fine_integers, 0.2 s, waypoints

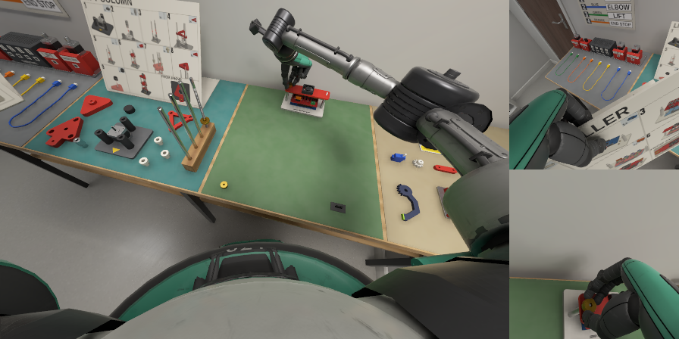R 660 -192 935, 4 -4 -100, 61 -79 5, 14, tips 14 32 124, 24 60 125, 6 60 125, -10 43 56, -22 42 51. L 343 626 1323, 7 -27 -96, -79 -60 11, 0, tips 15 -35 125, 22 -47 125, 4 -47 124, -12 -46 121, -27 -48 109. Base. Head -6 56. Camera 108 -7 1314, 48 -6 -87, -10 -99 1
66012,-19245,93520,29322,9922,363,1359,1363,3155,12366,2400,5998,12534,561,6030,12498,-1043,4306,5570,-2215,4212,5073,34323,62588,132298,26190,-12818,2742,0,1537,-3452,12452,2236,-4709,12462,412,-4703,12351,-1228,-4564,12105,-2736,-4811,10918,0,0,0,-1007,9708

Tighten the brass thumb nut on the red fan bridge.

66044,-19268,93455,30566,4689,92,20,1776,4481,11961,2249,5290,12309,597,5474,12228,-1018,4251,5595,-2156,4149,5099,34362,62542,132377,26184,-12820,2753,43,1543,-5844,11541,1859,-3242,11770,461,-4252,12089,-1138,-4192,11916,-2710,-4831,10882,0,2,1,-1007,9701
